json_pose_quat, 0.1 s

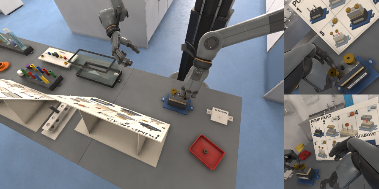R 434 -156 971, -17 82 -55, 98 19 -1, 62, tips 17 7 124, 27 86 124, 6 86 124, -13 40 66. L 432 126 889, -2 3 -100, -99 -11 2, 8, tips 16 -29 123, 25 -64 124, 6 -44 67, -13 -40 59. Base. Camera 783 196 1420, -39 -37 -85, -58 81 -8
{"right": {"position": [0.434, -0.156, 0.971], "rotation": [0.370, -0.561, -0.678, -0.297], "gripper": 0.062, "thumb": [0.017, 0.007, 0.124], "index": [0.027, 0.086, 0.124], "middle": [0.006, 0.086, 0.124], "ring": [-0.013, 0.040, 0.066]}, "left": {"position": [0.432, 0.126, 0.889], "rotation": [0.003, -0.745, 0.667, 0.016], "gripper": 0.008, "thumb": [0.016, -0.029, 0.123], "index": [0.025, -0.064, 0.124], "middle": [0.006, -0.044, 0.067], "ring": [-0.013, -0.040, 0.059]}, "base": [0.000, 0.000, 0.000]}

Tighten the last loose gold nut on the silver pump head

{"right": {"position": [0.434, -0.155, 0.971], "rotation": [0.369, -0.562, -0.679, -0.296], "thumb": [0.017, 0.008, 0.124], "ring": [-0.013, 0.040, 0.067]}, "left": {"position": [0.434, 0.130, 0.889], "rotation": [-0.003, -0.557, 0.830, 0.013], "gripper": 0.000, "thumb": [0.017, -0.034, 0.122], "index": [0.025, -0.059, 0.123], "middle": [0.006, -0.044, 0.068], "ring": [-0.013, -0.040, 0.060]}}
